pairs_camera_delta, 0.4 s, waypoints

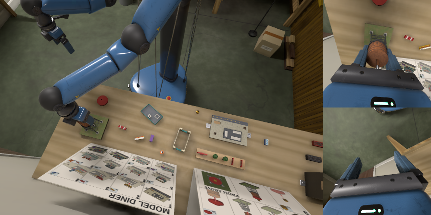R -502 -319 852, 0 35 94, 81 55 -20, 94. L -332 54 715, 0 36 93, 96 26 -9, 50. Base. Camera 808, 0 -35 -93

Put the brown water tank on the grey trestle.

R: position x=+0 y=+0 z=+0 | L: rotation rx=+0.0 ry=-0.1 rz=+0.0 grip=+18 | base forward=+0 left=+0 turn_left=+0.0
